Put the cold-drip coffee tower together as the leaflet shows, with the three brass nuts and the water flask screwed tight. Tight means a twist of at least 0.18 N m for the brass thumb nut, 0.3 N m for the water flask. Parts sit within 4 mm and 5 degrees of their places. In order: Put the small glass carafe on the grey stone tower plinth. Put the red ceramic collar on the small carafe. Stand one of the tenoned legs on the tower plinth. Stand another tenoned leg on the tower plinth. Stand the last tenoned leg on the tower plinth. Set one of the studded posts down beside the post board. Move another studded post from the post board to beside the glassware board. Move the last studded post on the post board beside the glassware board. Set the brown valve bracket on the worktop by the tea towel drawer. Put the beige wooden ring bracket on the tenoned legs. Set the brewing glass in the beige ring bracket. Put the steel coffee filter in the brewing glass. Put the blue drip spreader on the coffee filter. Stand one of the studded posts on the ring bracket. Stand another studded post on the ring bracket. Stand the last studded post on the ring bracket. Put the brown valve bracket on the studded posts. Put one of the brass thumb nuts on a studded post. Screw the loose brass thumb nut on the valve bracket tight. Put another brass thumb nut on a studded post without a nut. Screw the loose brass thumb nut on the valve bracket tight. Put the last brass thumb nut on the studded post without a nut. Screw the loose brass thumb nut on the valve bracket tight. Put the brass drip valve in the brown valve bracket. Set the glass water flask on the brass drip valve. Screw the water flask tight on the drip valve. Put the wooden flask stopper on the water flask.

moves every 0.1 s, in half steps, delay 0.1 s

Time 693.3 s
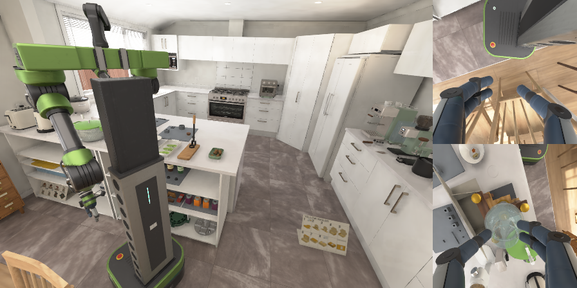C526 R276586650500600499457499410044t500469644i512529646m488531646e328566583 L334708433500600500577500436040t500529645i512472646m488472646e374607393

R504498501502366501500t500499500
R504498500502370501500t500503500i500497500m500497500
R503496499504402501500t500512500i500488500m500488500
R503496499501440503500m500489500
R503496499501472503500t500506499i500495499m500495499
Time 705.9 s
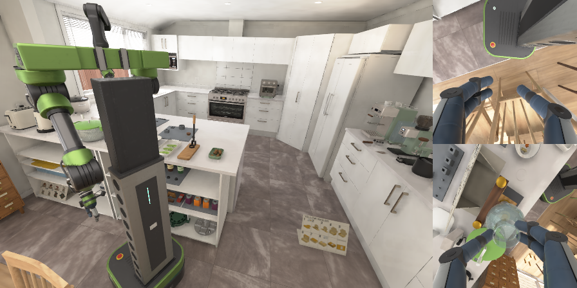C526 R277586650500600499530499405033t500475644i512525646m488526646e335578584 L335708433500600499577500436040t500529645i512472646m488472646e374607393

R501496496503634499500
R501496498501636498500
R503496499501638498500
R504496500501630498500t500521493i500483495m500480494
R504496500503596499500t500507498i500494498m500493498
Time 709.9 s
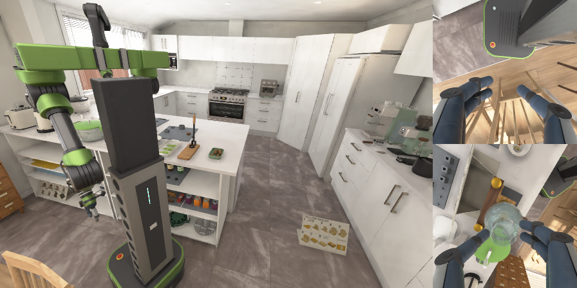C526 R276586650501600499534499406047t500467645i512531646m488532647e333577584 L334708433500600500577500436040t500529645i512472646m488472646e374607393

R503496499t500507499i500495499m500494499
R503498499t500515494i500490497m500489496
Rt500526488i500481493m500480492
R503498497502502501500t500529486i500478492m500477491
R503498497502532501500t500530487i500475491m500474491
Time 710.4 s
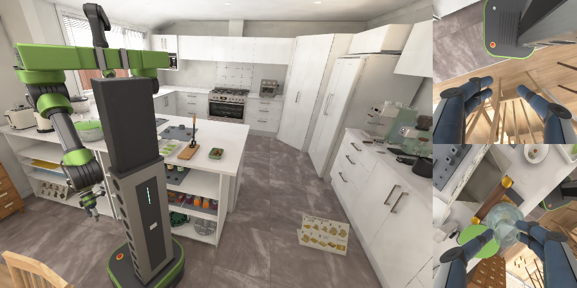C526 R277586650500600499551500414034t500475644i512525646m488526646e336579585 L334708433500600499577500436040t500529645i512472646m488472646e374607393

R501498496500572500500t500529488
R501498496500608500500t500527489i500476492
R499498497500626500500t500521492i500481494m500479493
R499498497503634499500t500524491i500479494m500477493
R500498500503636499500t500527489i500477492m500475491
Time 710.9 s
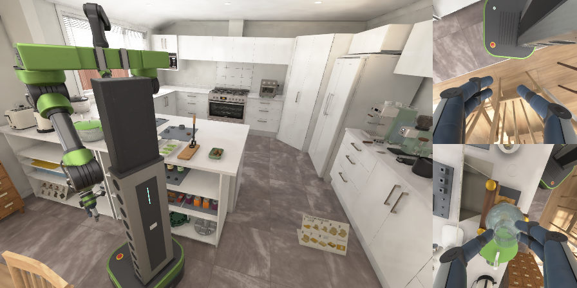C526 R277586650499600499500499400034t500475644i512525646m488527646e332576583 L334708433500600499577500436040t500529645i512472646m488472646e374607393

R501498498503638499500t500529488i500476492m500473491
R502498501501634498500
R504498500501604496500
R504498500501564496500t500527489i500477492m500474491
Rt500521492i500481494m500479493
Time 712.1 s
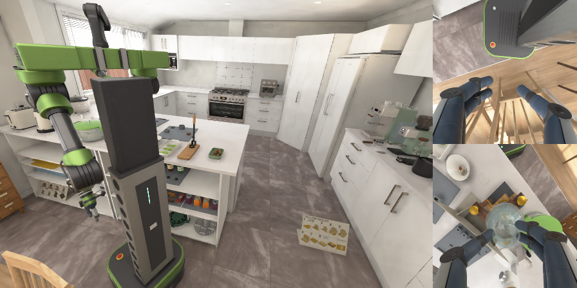C526 R276586650500600500420500440034t500474644i512525646m488526646e326552585 L334708433500600500577500436040t500529645i512472646m488472646e374607393

R501498498500428500500t500497500i500503500m500503500
R501498496500394500500t500497500i500504500m500504500
R503498497500374500500t500495500i500505500m500505500
R505498498502368501500t500495500m500503500
R505498498502366501500t500497501i500503500
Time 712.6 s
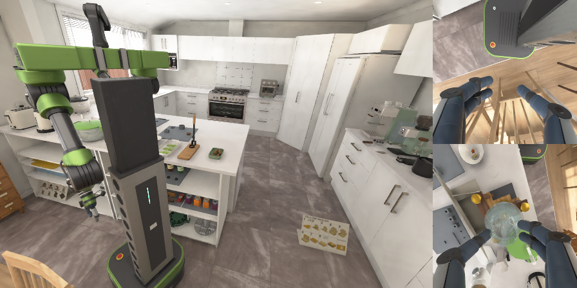C526 R276586650500600499455499411045t500469645i512530646m488531647e328566583 L334708433500600499577500436040t500529645i512472646m488472646e374607393

R504498500502366501500
R503498499502368501500t500502500i500498500m500497500
R503496499502398501500t500511500i500489500m500489500
R503494499502436501500t500506499i500496500m500496499
Rt500515495i500489497m500489497
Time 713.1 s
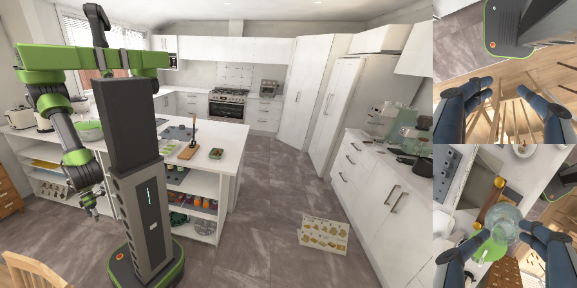C526 R276586650501600499540499408043t500469645i512529646m488529647e335578584 L334708433500600500577500436040t500529645i512472646m488472646e374607393

R503498499t500524490i500482494m500482494
R503498499501496503500t500528488i500477492m500478493
R503498499501502503500t500526489
R503498497499532502500t500527489i500475492m500477493
R503498499500572500500
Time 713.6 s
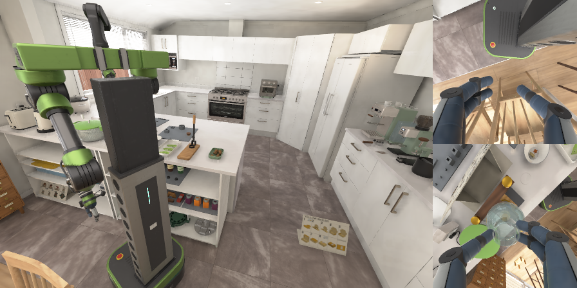C526 R276586650500600500552500414034t500475644i512526646m488525646e336579585 L334708433500600499577500436040t500529645i512472646m488472646e374607393

R501498498500608500500
R501498498501626498500
R499498497503634499500
R501498498503636499500
R501498498503636499500
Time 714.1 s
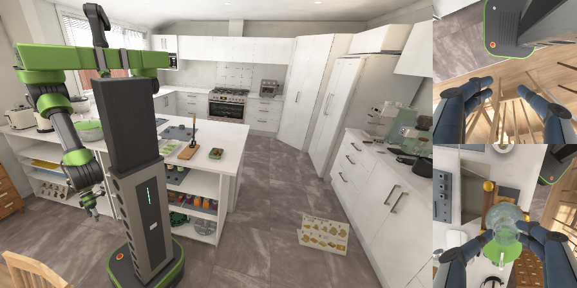C526 R276586650500600498491498400034t500475644i512526646m488525646e331573583 L334708433500600499577500436040t500529645i512472646m488472646e374607393

R503496499503634499500t500524491i500479493m500480493
R504496500503604499500t500510497i500491498m500492498
R504496500503560499500t500499500i500501500m500501500
R503498497501494498500t500498500i500502500m500502500
R503498497500436500500t500498500i500503500m500503500
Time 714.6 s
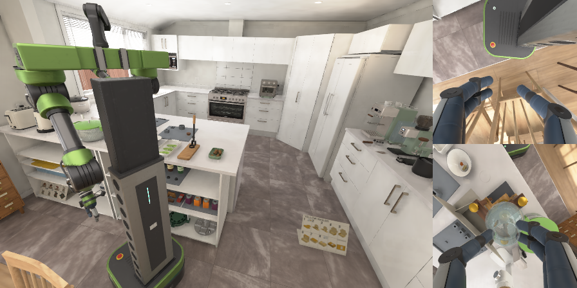C526 R276586650499600500423500436036t500473644i512527646m488526646e326554585 L334708433500600499577500436040t500529645i512472646m488472646e374607393

R501498496500396500500t500497500i500504500m500503500
R503500497502376501500m500503500
R505498498503368499500t500498500
R505498498502366501500
R504498500502366501500
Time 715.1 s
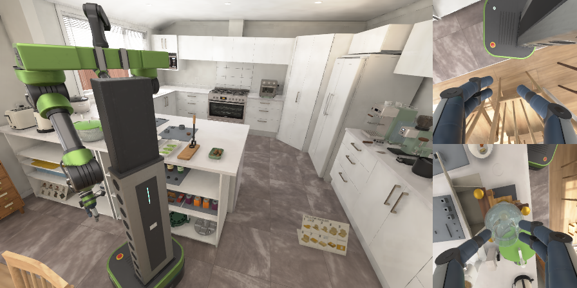C526 R276586650500600499472499404044t500469644i512531646m488530646e329570583 L334708433500600500577500436040t500529645i512472646m488472646e374607393

R503498499502368501500t500500501i500498500m500498500
R503496499502398501500t500509501i500490500m500491500
R504494500502436501500t500504500i500496500m500497500
R503496499t500514497i500490498m500490498
Rt500523491i500483494m500483494
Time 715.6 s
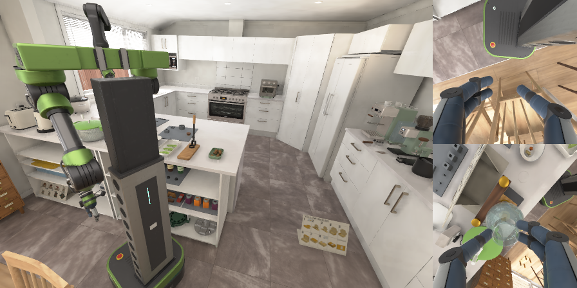C526 R276586650501600500547500412037t500472645i512527647m488526646e335579584 L334708433500600499577500436040t500529645i512472646m488472646e374607393

R503498499t500527488i500479492m500479492
Rt500528488i500475492m500475492
R503498499499532502500t500528488i500475492
R503498499500572500500
R501498498500608500500
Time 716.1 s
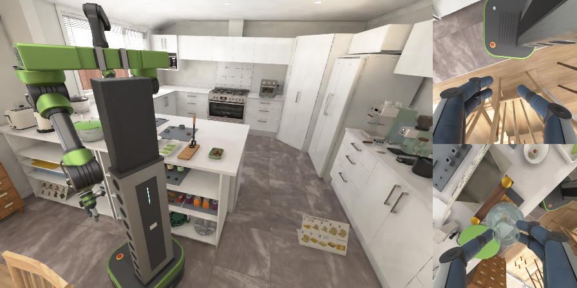C526 R277586650500600500549500413034t500475644i512526646m488525646e336579585 L334708433500600499577500436040t500529645i512472646m488472646e374607393

R499498497502626501500
R499498497503634499500
R501498498503636499500
R501498496503636499500
R503498499503634499500t500524491i500479493m500479493
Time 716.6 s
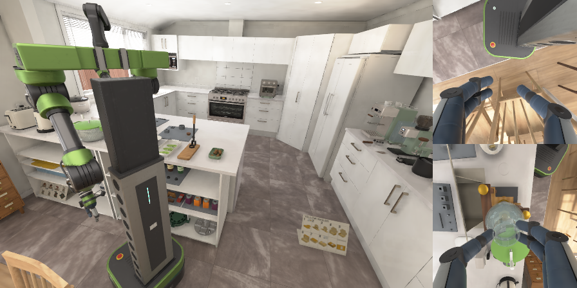C526 R276586650499600499473498404033t500475644i512526646m488525646e330570583 L334708433500600500577500436040t500529645i512472646m488472646e374607393

R504496500503604497500t500510497i500491498m500491498
R505496498501560498500t500499500i500501500m500501500
R503498497501494498500t500498500i500502500m500502500
R503498499500436500500t500498500i500503500m500503500
R503498499500396500500t500497500i500504500m500504500
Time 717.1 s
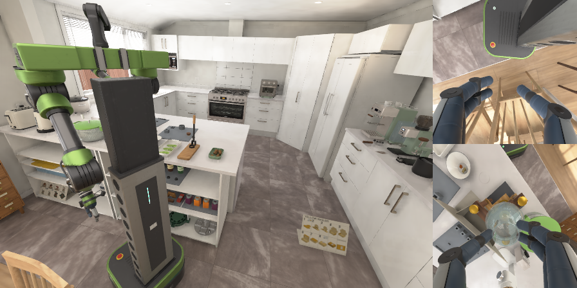C526 R276586650500600500423500436038t500472644i512528646m488527646e326554585 L334708433500600499577500436040t500529645i512472646m488472646e374607393

R503498497502376501500t500495500i500504500m500505500
R505498498502368501500t500495501m500504500
R505498498502366501500t500496501m500503500
R504498500502366501500t500498501
R504498500502368501500t500502500i500498500m500498500
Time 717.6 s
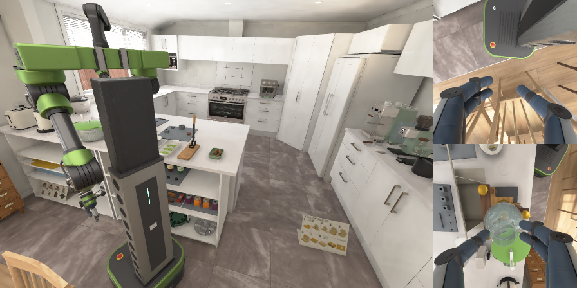C526 R276586650500600499490499401049t500466645i512532646m488532646e331573583 L334708433500600500577500436040t500529645i512472646m488472646e374607393

R504496500504398501500t500511500i500489500m500489500
R504496501502436501500t500512500m500489500
R503496499t500505499i500497499m500497499
Rt500513495i500492497m500491497
Rt500525489i500483493m500482493
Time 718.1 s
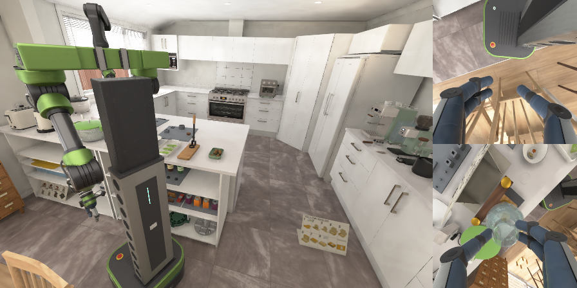C526 R277586650501600500550500414037t500472646i512526647m488526647e336579585 L335708433500600499577500436040t500529645i512472646m488472646e374607393

Rt500527488i500479493m500478492
Rt500528488i500476492m500475491
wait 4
R501496496
R501498496
R501498496502532501500
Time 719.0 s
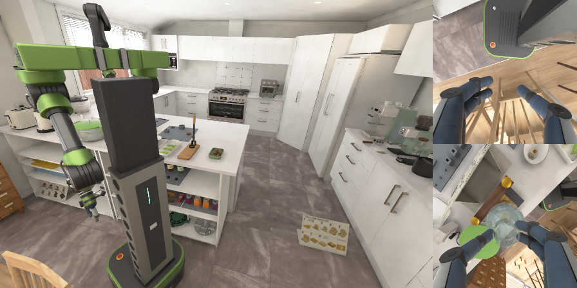C526 R277586650501600500551499414033t500475644i512525646m488526646e336579585 L334708433500600499577500436040t500529645i512472646m488472646e374607393

R501498496502572501500
R501498498500608500500
R499498497500626500500
R499498497502634501500
R501496498503636499500
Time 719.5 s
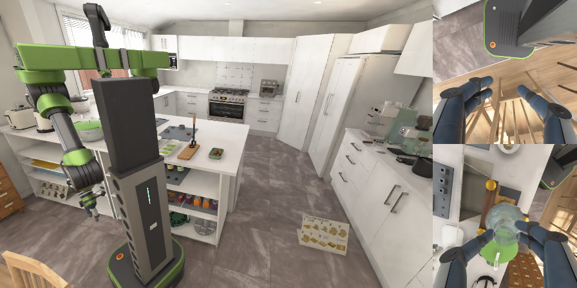C526 R277586650500600499500499400033t500475644i512525646m488526646e332576583 L334708433500600499577500436040t500529645i512472646m488472646e374607393

R501496498503636499500
R503496499501634498500
R504496500503604499500
R505496498503564499500
hold
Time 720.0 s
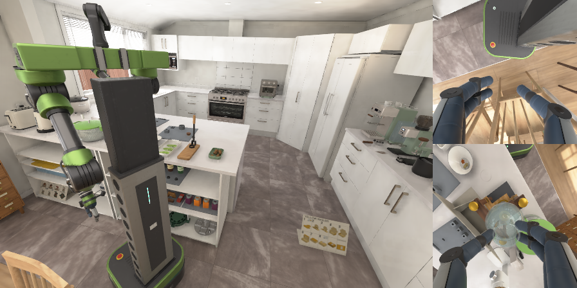C526 R276586650499600500425499434033t500475644i512525646m488526646e326557584 L334708433500600499577500436040t500529645i512472646m488472646e374607393

hold
hold
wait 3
R503498499
hold
hold
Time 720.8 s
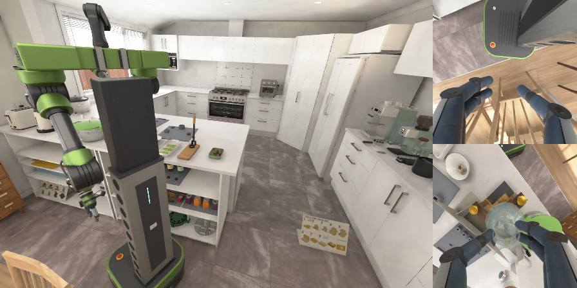C526 R276586650500600500421500439033t500475644i512525646m488526646e326553585 L334708433500600499577500436040t500529645i512472646m488472646e374607393

hold
Rt500517494i500485496m500484495
R503498497500494500500t500503499i500497499m500497499
R503500497500460500500t500499500i500501500m500501500
R503500499500420500500t500498500i500502500m500502500
R503500497501388498500t500497500i500503500m500503500
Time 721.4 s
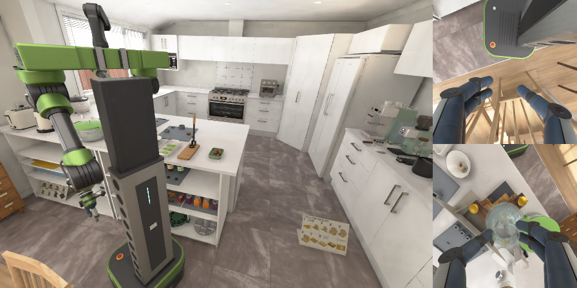C526 R276586650499600500427499432037t500473644i512526646m488528646e326555585 L334708433500600500577500436040t500529645i512472646m488472646e374607393

R503498497501372498500t500496500i500505500m500504500
R505498498503368499500t500495501m500504501
R504498500502366501500t500495501i500504500m500503500
R504498500502366501500t500497501i500502501m500502500
R504498500502372501500t500504501i500497501m500496500
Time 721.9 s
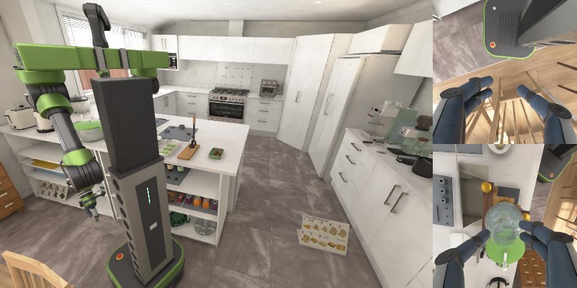C526 R276587650500600499502499400049t500466645i512532646m488532646e331574583 L334708433500600500577500436040t500529645i512472646m488472646e374607393

R504496500502404501500t500511500i500489500m500488500
Rt500503500i500499500m500499500
R501496498501476503500t500504498i500497499m500497499
R501498498499492502500t500509497i500494498m500494498
Rt500510497i500492498m500492498
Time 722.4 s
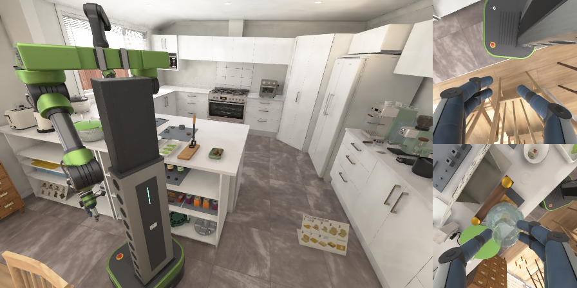C526 R277586650500600500551500414038t500472645i512527646m488528646e336579585 L334708433500600499577500436040t500529645i512472646m488472646e374607393

R501500496500506500500t500510497i500493498m500491498
R501500496500542500500t500508498i500494499m500492498
R501500496500582500500t500509498i500493499m500491498
R501500498500616500500
R501498498500632500500t500511497i500492498m500490498
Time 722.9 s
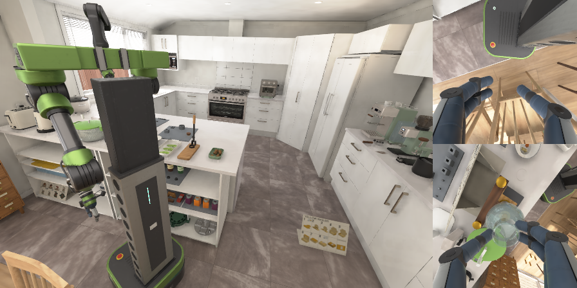C526 R277587650500600499530499404035t500474644i512525646m488527646e335579584 L335708433500600499577500436040t500529645i512472646m488472646e374607393

R501498498501638498500t500513497i500491498m500489498
R501498498503634499500t500514496i500489497m500488497
R503498499503600497500
hold
hold
